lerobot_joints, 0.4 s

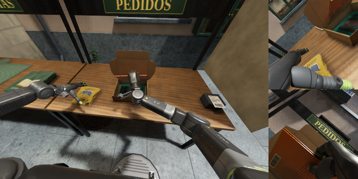R joints 52 7 -73 82 -42 -53 80, 615 95 1041, 84 12 -53, 49 25 83, 3, tips 15 40 124, 20 59 125, 3 57 125, -12 56 121, -28 55 109. L joints 64 89 -81 106 74 -29 15, 442 447 976, 14 -3 -99, -98 17 -14, 96, tips 80 10 105, 25 -136 106, 4 -143 111, -22 -144 99, -36 -119 90. Torso joints 371. Base. Camera 74 13 1464, 69 8 -72, 11 -99 0
{"right_j1.pos": 51.9, "right_j2.pos": 7.2, "right_j3.pos": -73.1, "right_j4.pos": 81.6, "right_j5.pos": -42.0, "right_j6.pos": -52.8, "right_j7.pos": 80.1, "right_grip.pos": 3, "right_thumb_x.pos": 15.1, "right_thumb_y.pos": 39.7, "right_thumb_z.pos": 123.7, "right_index_x.pos": 20.0, "right_index_y.pos": 58.8, "right_index_z.pos": 125.4, "right_middle_x.pos": 3.4, "right_middle_y.pos": 56.9, "right_middle_z.pos": 124.9, "right_ring_x.pos": -12.0, "right_ring_y.pos": 55.8, "right_ring_z.pos": 121.3, "right_little_x.pos": -27.9, "right_little_y.pos": 55.0, "right_little_z.pos": 109.2, "left_j1.pos": 63.9, "left_j2.pos": 89.4, "left_j3.pos": -81.2, "left_j4.pos": 106.1, "left_j5.pos": 73.9, "left_j6.pos": -28.8, "left_j7.pos": 14.9, "left_grip.pos": 100, "left_thumb_x.pos": 80.2, "left_thumb_y.pos": 10.2, "left_thumb_z.pos": 104.5, "left_index_x.pos": 25.1, "left_index_y.pos": -135.8, "left_index_z.pos": 105.7, "left_middle_x.pos": 3.8, "left_middle_y.pos": -142.7, "left_middle_z.pos": 111.3, "left_ring_x.pos": -22.0, "left_ring_y.pos": -144.0, "left_ring_z.pos": 98.7, "left_little_x.pos": -35.6, "left_little_y.pos": -119.1, "left_little_z.pos": 90.4, "t1.pos": 370.9, "forward.pos": 0.0, "left.pos": 0.0, "turn_left.pos": 0.0}

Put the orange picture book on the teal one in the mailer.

{"right_j1.pos": 51.1, "right_j2.pos": 6.5, "right_j3.pos": -73.0, "right_j4.pos": 79.8, "right_j5.pos": -44.4, "right_j6.pos": -52.4, "right_j7.pos": 82.3, "right_grip.pos": 0, "right_thumb_x.pos": 11.1, "right_thumb_y.pos": 64.7, "right_thumb_z.pos": 111.7, "right_index_x.pos": 19.8, "right_index_y.pos": 39.2, "right_index_z.pos": 116.5, "right_middle_x.pos": 3.9, "right_middle_y.pos": 50.9, "right_middle_z.pos": 122.0, "right_ring_x.pos": -11.9, "right_ring_y.pos": 54.4, "right_ring_z.pos": 120.8, "right_little_x.pos": -27.0, "right_little_y.pos": 53.0, "right_little_z.pos": 108.5, "left_j1.pos": 63.8, "left_j2.pos": 89.4, "left_j3.pos": -81.2, "left_j4.pos": 106.1, "left_j5.pos": 73.9, "left_j6.pos": -28.8, "left_j7.pos": 14.8, "left_grip.pos": 100, "left_thumb_x.pos": 80.1, "left_thumb_y.pos": 10.3, "left_thumb_z.pos": 104.6, "left_index_x.pos": 25.0, "left_index_y.pos": -137.4, "left_index_z.pos": 103.5, "left_middle_x.pos": 3.9, "left_middle_y.pos": -142.9, "left_middle_z.pos": 111.1, "left_ring_x.pos": -21.6, "left_ring_y.pos": -145.0, "left_ring_z.pos": 97.1, "left_little_x.pos": -35.7, "left_little_y.pos": -119.4, "left_little_z.pos": 90.1, "t1.pos": 371.0, "forward.pos": 0.1, "left.pos": 0.0, "turn_left.pos": 0.0}
